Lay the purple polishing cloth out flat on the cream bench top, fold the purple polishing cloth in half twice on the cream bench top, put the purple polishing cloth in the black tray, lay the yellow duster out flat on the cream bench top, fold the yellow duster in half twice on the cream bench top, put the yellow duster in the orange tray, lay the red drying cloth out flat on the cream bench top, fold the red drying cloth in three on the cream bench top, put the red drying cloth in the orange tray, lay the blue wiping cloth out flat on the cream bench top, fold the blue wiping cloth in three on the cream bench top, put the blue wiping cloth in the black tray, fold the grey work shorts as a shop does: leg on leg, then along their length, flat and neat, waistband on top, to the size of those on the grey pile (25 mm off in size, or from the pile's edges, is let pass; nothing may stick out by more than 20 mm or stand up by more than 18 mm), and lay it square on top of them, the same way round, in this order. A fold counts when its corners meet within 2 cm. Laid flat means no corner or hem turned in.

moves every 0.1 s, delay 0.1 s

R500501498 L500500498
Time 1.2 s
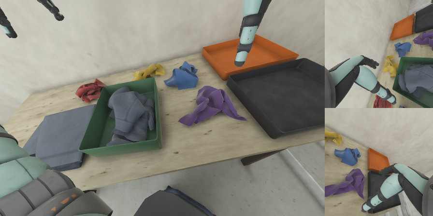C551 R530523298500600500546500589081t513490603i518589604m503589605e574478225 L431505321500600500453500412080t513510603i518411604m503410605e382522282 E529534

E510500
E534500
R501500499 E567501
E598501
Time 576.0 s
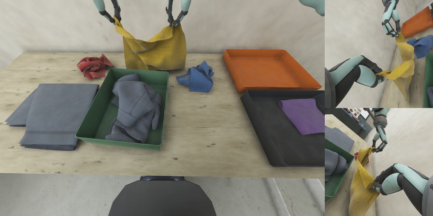C559 R509536352483598510415480549000t513535603i518545605m504544604e587517288 L462535354514598516435521427000t512463602i518457605m503459603e397507272 E500540

R505480497502505503500 L499481492503503498500
R504487498501504502500 L499488495
R502494498 L500494497500501499500
hold
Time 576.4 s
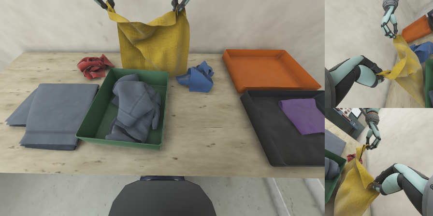C559 R511527352479597514420475555000t513535603i518545605m504544604e589513286 L462527351518597519432526431000t512463602i518457605m503459603e395505269 E500540

L500501499
hold
hold
hold
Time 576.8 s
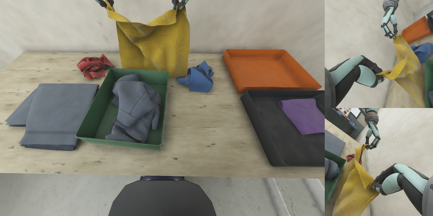C559 R511526352479597514420475555000t513535603i518545605m504544604e589513285 L462526351518597518432526431000t512463602i518457605m503459603e395506269 E500540

hold
hold
R500500499
hold
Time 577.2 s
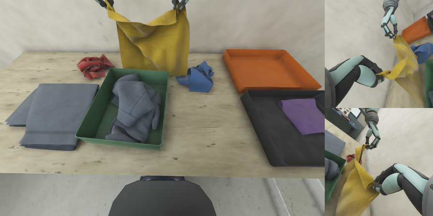C559 R511526352479597514420475555000t513535603i518545605m504544604e589513285 L462526351518597518432526431000t512463602i518457605m503459603e395506269 E500540

hold
hold
hold
hold
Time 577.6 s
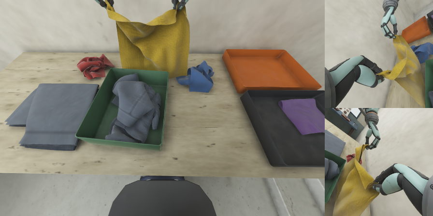C559 R511526352479597514420475555000t513535603i518545605m504544604e589513285 L462526351518597518432526431000t512463602i518457605m503459603e395506269 E500540

hold
hold
hold
hold
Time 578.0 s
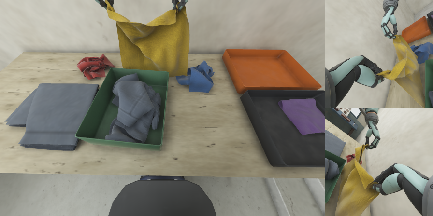C559 R511526352479597514420475555000t513535603i518545605m504544604e589513285 L462526351518597518432526431000t512463602i518457605m503459603e395506269 E500540

hold
hold
hold
hold
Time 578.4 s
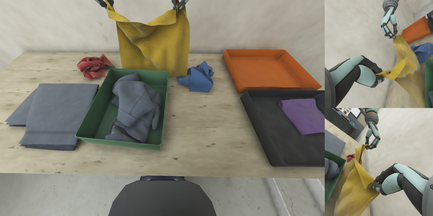C559 R511526352479597514420475555000t513535603i518545605m504544604e589513285 L462526351518597518432526431000t512463602i518457605m503459603e395506269 E500540

hold
hold
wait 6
R501500498 L500499499501500500500
R502496497501501500500 L500495497
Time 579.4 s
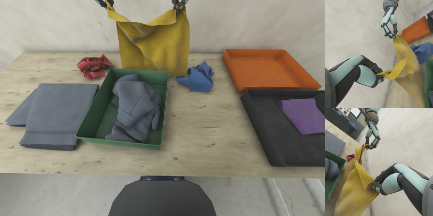C559 R511526352479597514420475555000t513535603i518545605m504544604e589513285 L462526351518597518432526431000t512463602i518457605m503459603e395506269 E500540

R504490496502502501500 L501489495502500499500
R507484493502502503500 L500483494503500498500
R509479491503502503500 L500478493503500497500
R509478491503503503500 L501477492503500497500
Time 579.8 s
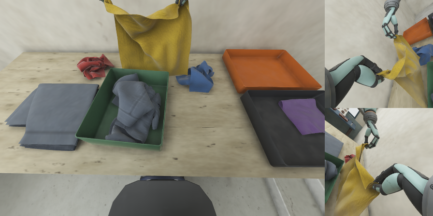C559 R513522350478596516422472556000t513535603i518545605m504544604e591511283 L462521349520596521432529432000t512463602i518457605m503459603e394505268 E500540

R508478491502503503500 L501478492503500497500e501492495
R509477491503503503500 L502477493503500497500
R510477491503503503500 L502477492503500497500
R511479490503503504500e509491489 L502479490503500497500
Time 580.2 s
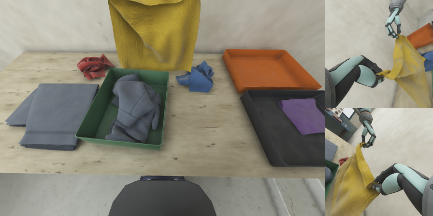C559 R516512347474594522426466558000t513535603i518545605m504544604e595508280 L462511347524594525434535434000t512463602i518457604m503459603e394502265 E500540

R511480488503503503500 L502480488503500497500
R512480486503503503500 L504480486503500497500
R513481485503502503500 L505481485503500497500
R513481485502502503500 L506481485503500497500
